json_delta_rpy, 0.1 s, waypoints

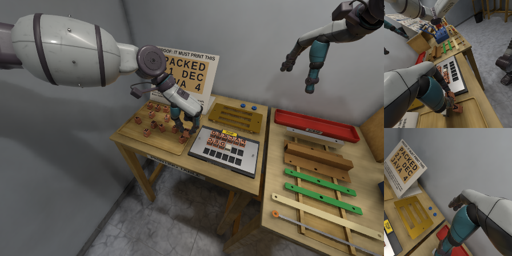R 685 -369 257, 0 0 -100, 100 0 0, 119, tips 21 -14 152, 30 130 154, 6 130 154. L 627 -4 87, -1 1 -100, 27 96 1, 5, tips 22 -40 153, 24 -75 155, 9 -56 78. Base. Head -3 46. Camera 245 -4 487, 70 -3 -72, -5 -100 0

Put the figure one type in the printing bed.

{"right": {"position": {"x": -0.9, "y": 0.2, "z": -0.2}, "thumb": {"thumb_x": 0.0, "thumb_y": 0.1, "thumb_z": 0.0}, "index": {"index_x": 0.0, "index_y": -0.1, "index_z": 0.0}, "middle": {"middle_x": 0.0, "middle_y": -0.1, "middle_z": 0.0}}, "left": {"position": {"x": -17.7, "y": -54.2, "z": 0.0}, "rotation": {"roll": -0.6, "pitch": -0.5, "yaw": 25.7}, "grip": 0.00, "thumb": {"thumb_x": 1.4, "thumb_y": -13.0, "thumb_z": -3.9}, "index": {"index_x": 2.0, "index_y": 13.0, "index_z": -4.0}, "middle": {"middle_x": 0.0, "middle_y": 1.0, "middle_z": 0.8}}, "base": {"forward": 0.2, "left": 0.1, "turn_left": 0.0}, "head": {"pan": -0.2, "tilt": -0.1}}
